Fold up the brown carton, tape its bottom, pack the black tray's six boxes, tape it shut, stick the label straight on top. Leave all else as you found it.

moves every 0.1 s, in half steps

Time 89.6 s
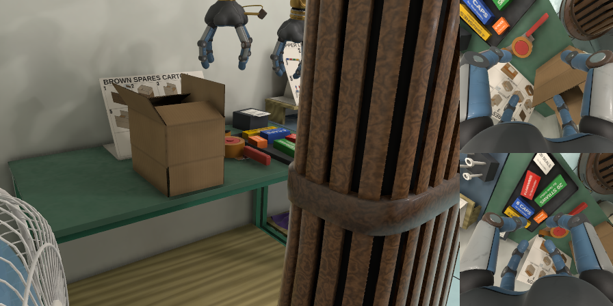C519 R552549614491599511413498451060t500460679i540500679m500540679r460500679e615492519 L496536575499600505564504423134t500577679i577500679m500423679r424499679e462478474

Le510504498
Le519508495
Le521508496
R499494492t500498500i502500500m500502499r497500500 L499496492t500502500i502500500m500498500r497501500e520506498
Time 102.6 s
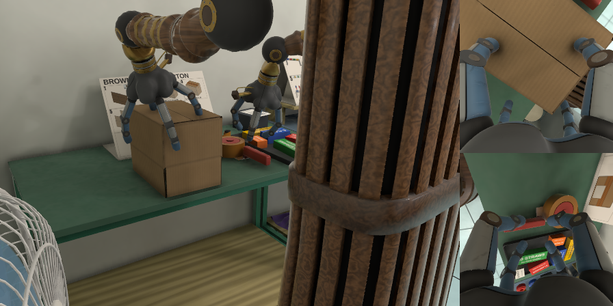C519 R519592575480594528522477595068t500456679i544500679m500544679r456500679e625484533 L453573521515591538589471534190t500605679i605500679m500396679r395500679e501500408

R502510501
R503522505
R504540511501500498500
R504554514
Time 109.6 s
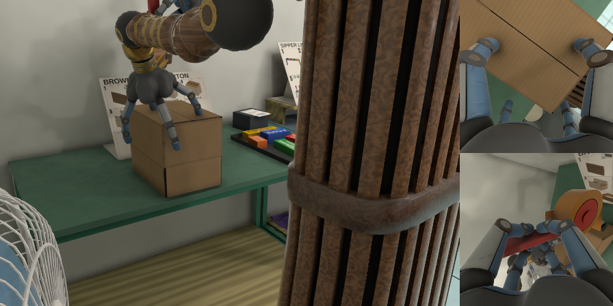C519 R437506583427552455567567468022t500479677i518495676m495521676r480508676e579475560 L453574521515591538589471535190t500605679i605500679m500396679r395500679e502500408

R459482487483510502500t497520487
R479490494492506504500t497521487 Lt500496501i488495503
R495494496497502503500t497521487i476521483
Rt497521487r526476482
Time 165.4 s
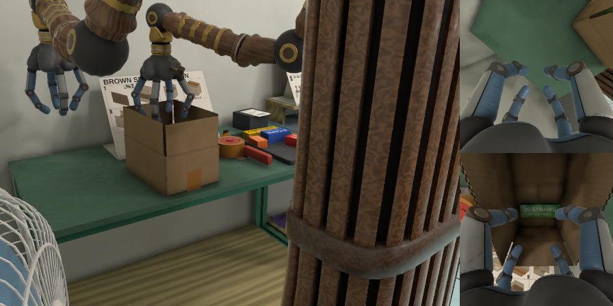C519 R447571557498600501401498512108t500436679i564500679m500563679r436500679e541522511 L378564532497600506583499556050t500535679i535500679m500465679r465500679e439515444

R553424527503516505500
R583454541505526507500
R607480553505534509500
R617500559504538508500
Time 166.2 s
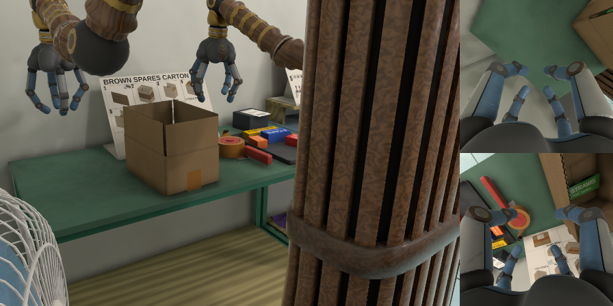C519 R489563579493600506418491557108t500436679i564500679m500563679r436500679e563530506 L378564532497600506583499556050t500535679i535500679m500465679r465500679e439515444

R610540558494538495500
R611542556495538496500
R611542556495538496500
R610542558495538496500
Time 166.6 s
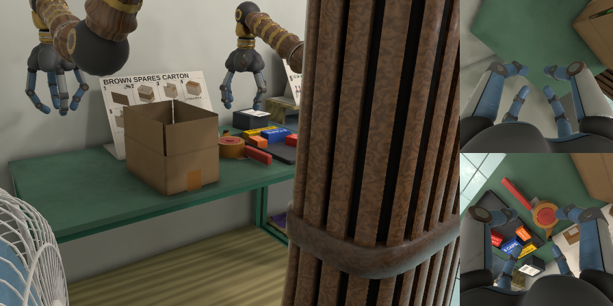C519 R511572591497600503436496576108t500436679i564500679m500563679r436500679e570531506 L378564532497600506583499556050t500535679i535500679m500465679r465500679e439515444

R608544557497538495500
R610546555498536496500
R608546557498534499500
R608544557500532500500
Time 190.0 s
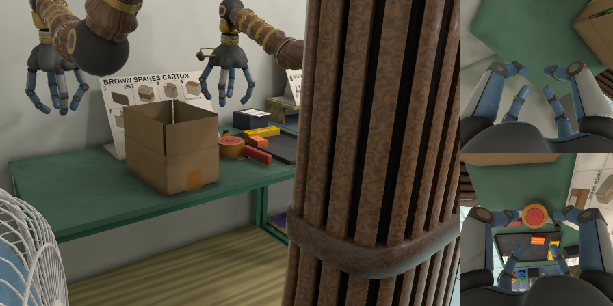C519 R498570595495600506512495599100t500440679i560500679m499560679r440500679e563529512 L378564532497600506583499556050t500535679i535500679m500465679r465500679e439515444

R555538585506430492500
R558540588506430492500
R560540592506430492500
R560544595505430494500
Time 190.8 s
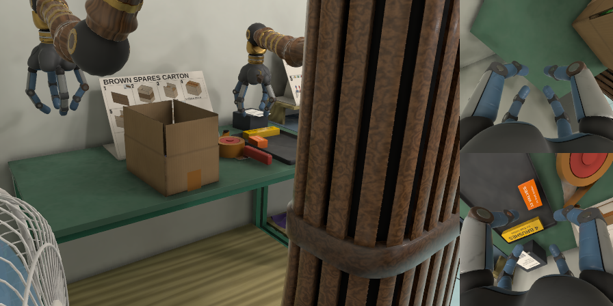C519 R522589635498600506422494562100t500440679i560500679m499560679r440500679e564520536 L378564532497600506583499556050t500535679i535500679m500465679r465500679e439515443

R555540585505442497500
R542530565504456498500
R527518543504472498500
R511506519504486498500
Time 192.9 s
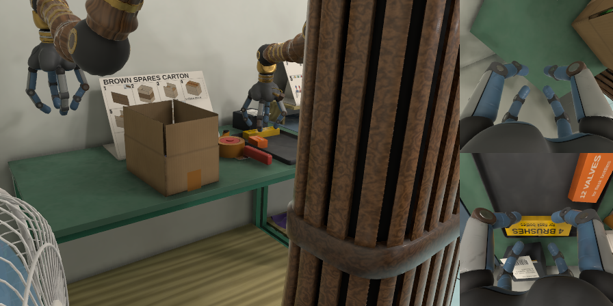C519 R534610653498600508403496524089t500445679i554500678m500554679r449495678e565511552 L378564532497600506583499555050t500535679i535500679m500465679r465500679e439515444

R496524502r495506502
Rr494507502
R497502500r493507501
Rr492508501
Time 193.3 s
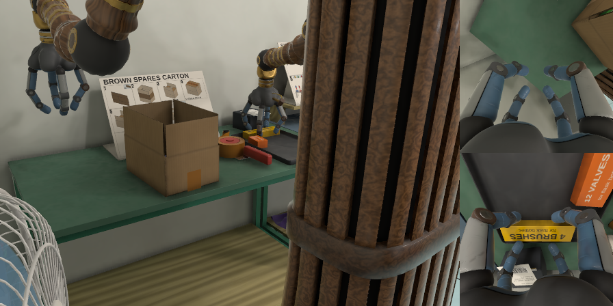C519 R534613653498600509403496524090t500445679i555500679m500555679r449494679e565511552 L378564533497600506583499555050t500535679i535500679m500465679r465500679e439515444

Rr492509501
R496500502t500503500i498500500m500497500r497509501
Rt500505500i495500500m500495500r499507500
Rt500505500
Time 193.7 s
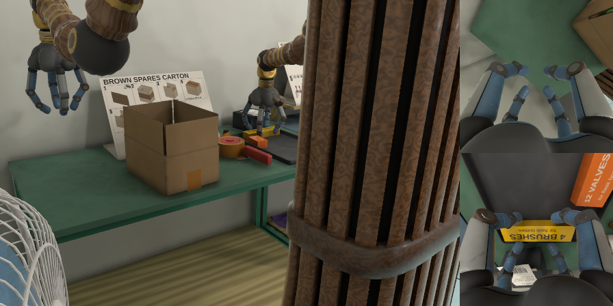C519 R534613653498600509403495525086t500447679i553500679m500553679r448494679e565511552 L378564532497600506583499556050t500535679i535500679m500465679r465500679e438515444

Rt500505500i496500500m500495500r499506500
Rt500505500i496500500m500495500
Rt500505500i496500500m500495500
Rt500505500i496500500m500495500
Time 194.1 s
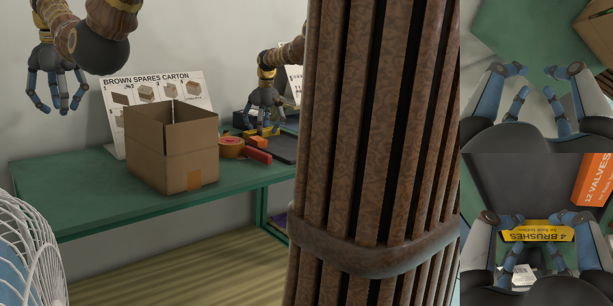C519 R534613653498600509403495525072t500454679i547500679m500547679r450494678e565511552 L378564532497600506583499556050t500535679i535500679m500465679r465500679e438515444

Rt500505500i496500500m500495500
Rt500505500i496500500m500495500
Rt500505500i496500500m500495500
Rt500500499i496500500m500500499
Rt500502499i499500499m500497499r500506500
Rt500505498i495500498m500493497r505506499
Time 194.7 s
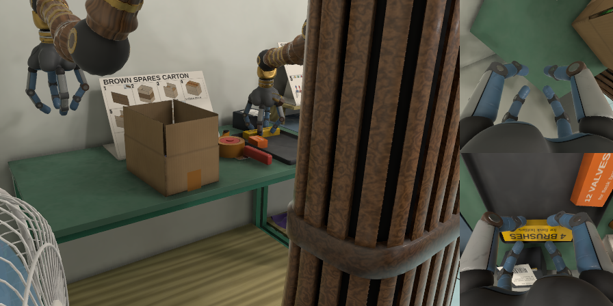C519 R534613653498600509403495525066t500458679i543500679m500544679r450494678e565511552 L378564532497600506583499556050t500535679i535500679m500465679r465500679e438515444

Rt500508498i491500497m501488497r510506498
Rt500509497i489500497m501487496r511506498
R496498499i490501497m502490497r509506498
R494488498i492502497
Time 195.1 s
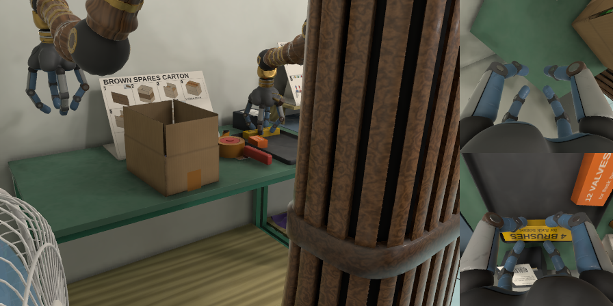C519 R534613654497600509403495525058t500461678i540499678m498539678r453495678e565510552 L378564533497600506583499556050t500535679i535500679m500465679r465500679e438515444

R494472498r509504498
R491444495i494503498
R486420489m504492497r507501497
R472416467i494501498m502491497r506501498
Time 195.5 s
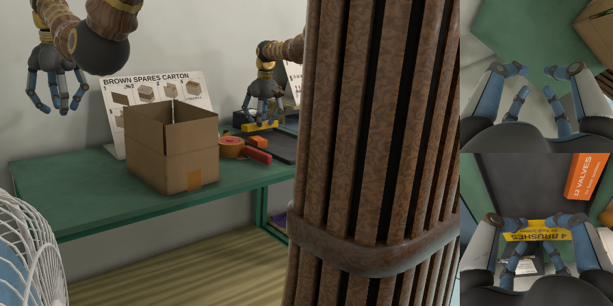C519 R532602653497600508403496523055t500464677i538499677m498539678r456500678e566513549 L378564533497600506583499556050t500535679i535500679m500465679r465500679e439515443

R458418448498496499500
R442422432500496500500
R431426421500496500500
R427430415498496499500
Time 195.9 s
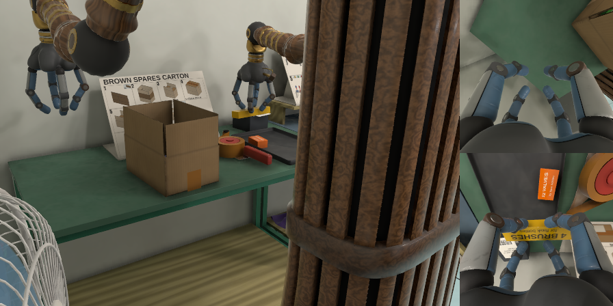C519 R520586639497600509402495521054t500464677i538498677m498538678r457501677e565520537 L378564532497600506583499556050t500535679i535500679m500465679r465500679e439515443

R426432417
R425434414497496500500
R424438410497496503500
R424440410499496504500
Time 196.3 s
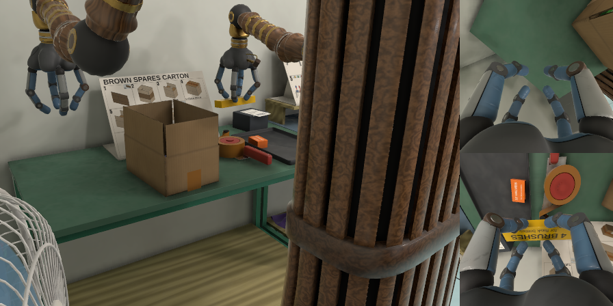C519 R503571620496600509402495519054t500464677i538498677m498538678r457501677e562523528 L378564533497600506583499556050t500535679i535500679m500465679r465500679e439515444

R424442410
R424444410497496503500
R424446410499496504500
R420454407499496504500
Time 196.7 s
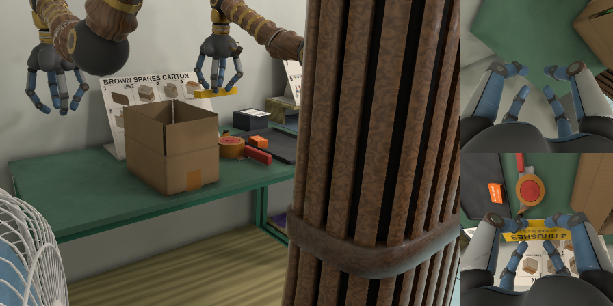C519 R486559601494599509402492516054t500464677i538498677m498538678r457501677e558524522 L378564532497600506583499556050t500535679i535500679m500465679r465500679e439515444

R420464405
R419474403496496502500
R417482402
R416488404499496502500
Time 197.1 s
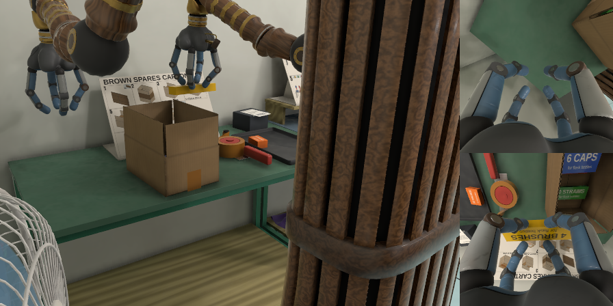C519 R467554580492599508401491514054t500464677i537498677m498538678r457501677e552524519 L378564532497600506583499556050t500535679i535500679m500465679r465500679e439515444

R417490405499496502500
R424496410497496500500
R431506416496498499500
R450528441491498495500
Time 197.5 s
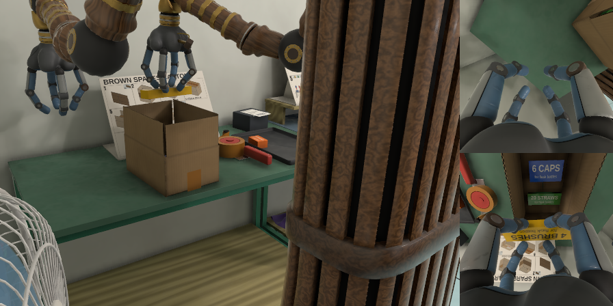C519 R449554560493600507401492512054t500465677i537498677m498538678r457501677e544522516 L378564532497600506583499556050t500535679i535500679m500465679r465500679e439515444

R471554466489498491500
R489580486491498492500
R500598497494500495500
R504606501
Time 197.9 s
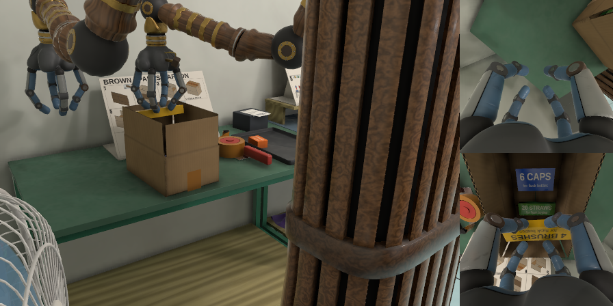C519 R445568555500600501401500512054t500465677i537498677m497538678r457501677e540520516 L377565532497600506583499556050t500535679i535500679m500465679r465500679e439515444

R506608499
R506608499
R504602501
R506584502
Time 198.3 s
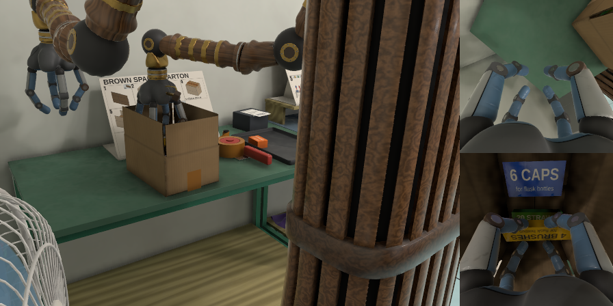C519 R445592555501600500401501512053t500465677i537498677m497538678r457501677e541521514 L378564532497600506583499556050t500535679i535500679m500465679r465500679e439515443

R506562502
R504536501
R504516501
hold
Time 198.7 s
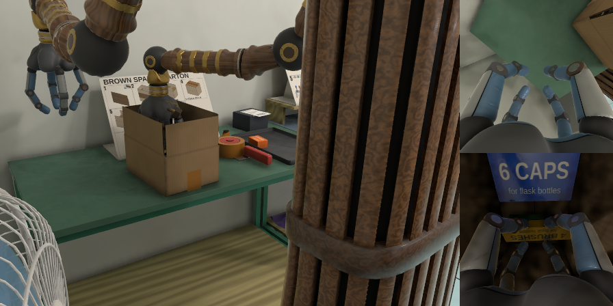C519 R445604555500600500401500512053t500465677i537498677m497538678r457502677e541521514 L378564532497600506583499556050t500535679i535500679m500465679r465500679e439515444

R503500500
R503500500500500500500
hold
hold
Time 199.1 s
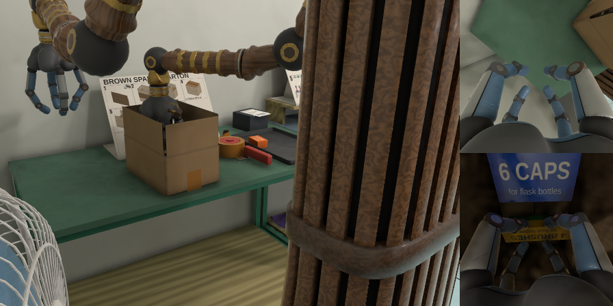C519 R445605555500600500401500512052t500465677i537497676m496537677r457503677e541521514 L378564532497600506583499556050t500535679i535500679m500465679r465500679e439515444

hold
hold
hold
hold
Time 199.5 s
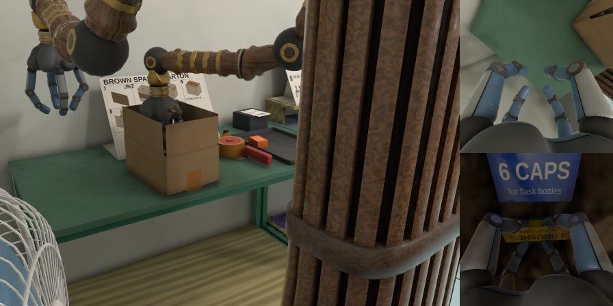C519 R445605555500600500401500512052t500465677i537497676m496536677r457503677e541521514 L378564532497600506583499556050t500535679i535500679m500465679r465500679e439515444

hold
hold
hold
hold
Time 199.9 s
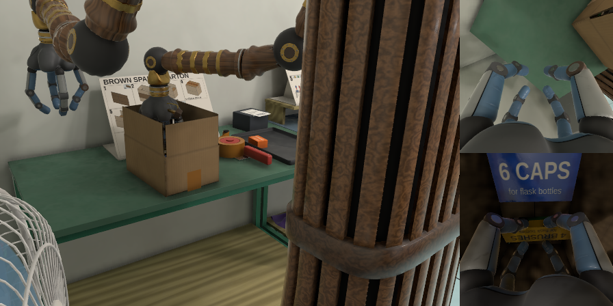C519 R445605555500600500401500512052t500465677i537497676m496536677r457503677e541521514 L378564532497600506583499556050t500535679i535500679m500465679r465500679e439515444

hold
hold
hold
hold
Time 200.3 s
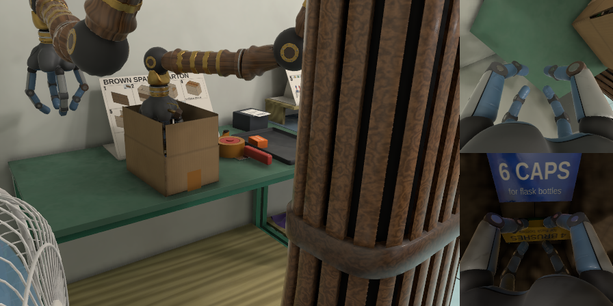C519 R445605555500600500401500512052t500465677i537497676m496536677r457503677e541521514 L378564532497600506583499556050t500535679i535500679m500465679r465500679e439515444

hold
hold
hold
hold
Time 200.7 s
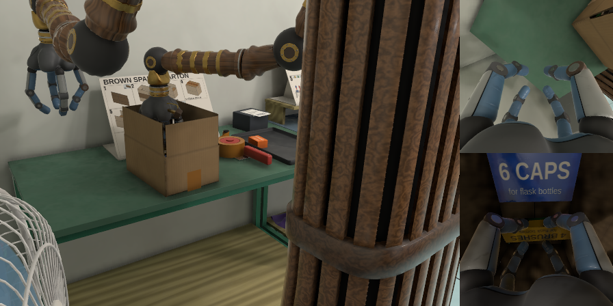C519 R445605555500600500401500512052t500465677i537497676m496536677r457503677e541521514 L378564532497600506583499556050t500535679i535500679m500465679r465500679e439515444

hold
hold
hold
hold
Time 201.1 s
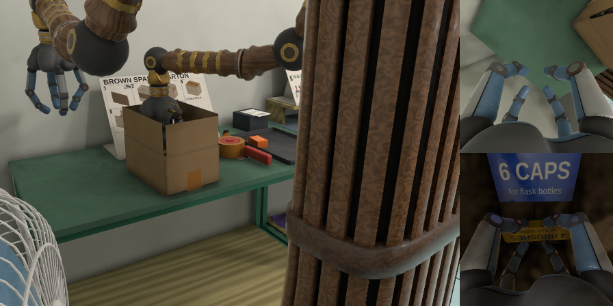C519 R445605555500600500401500512052t500465677i537497676m496536677r457503677e541521514 L378564532497600506583499556050t500535679i535500679m500465679r465500679e439515444

hold
hold
hold
hold
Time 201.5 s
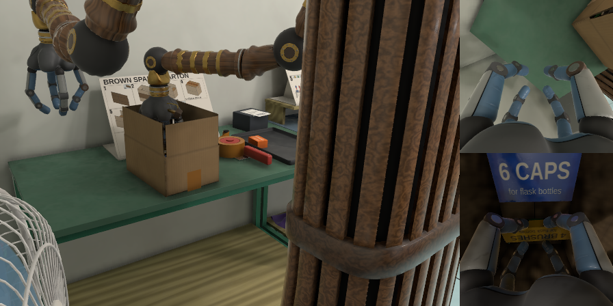C519 R445605555500600500401500512052t500465677i537497676m496536677r457503677e541521514 L378564532497600506583499556050t500535679i535500679m500465679r465500679e439515444

hold
hold
hold
hold
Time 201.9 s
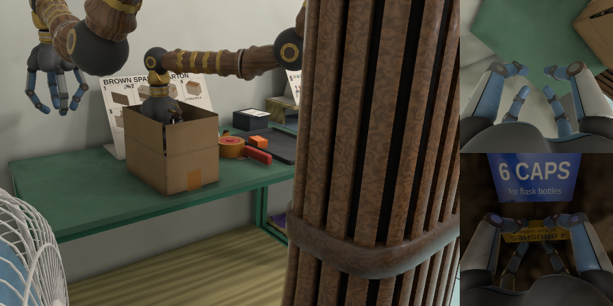C519 R445605555500600500401500512052t500465677i537496676m496536677r457503677e541521514 L378564532497600506583499556050t500535679i535500679m500465679r465500679e439515444

hold
hold
hold
hold
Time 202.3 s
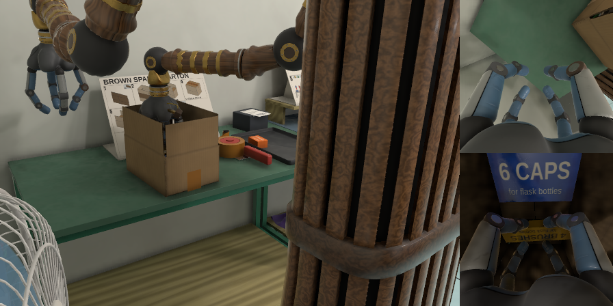C519 R445605555500600500401500512052t500465677i536496676m496536677r457503677e541521514 L378564532497600506583499556050t500535679i535500679m500465679r465500679e439515444

Rt500503499m504494498
Rt500501500i498502500m502497499r502499500
Rt500499500i501500500m500501500r499500500
hold
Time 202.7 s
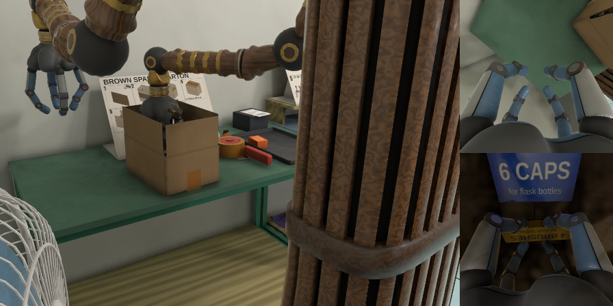C519 R445605555500600500401500512052t500464677i537496676m496536677r457503677e541521514 L378564532497600506583499556050t500535679i535500679m500465679r465500679e439515444

Rt500498500i502500500m500502500r498500500
Rt500498500i503500500m500503500r497500500
Rt500496500i504500500m500504500r496500500
Rt500488501i511502501m502512501r490498501
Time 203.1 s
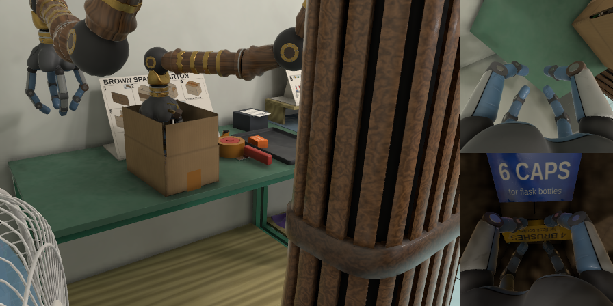C519 R445605555500600500401500512058t500462677i540496676m496539677r454503677e541521514 L378564532497600506583499556050t500535679i535500679m500465679r465500679e439515444

Rt500484501i514503502m503515501r487497501
Rt500487501i512503502m503513501
Rt500493501m502507501r495498501
Ri504501501r500499501
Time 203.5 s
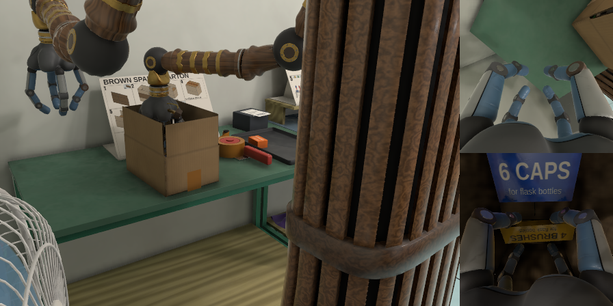C519 R445605555500600500401500512088t500446678i553499678m499554678r442501678e541521514 L378564532497600506583499556050t500535679i535500679m500465679r465500679e439515444

Rm501501500r503500500
R503486500m501501500r503500500
R503470500
R503442500
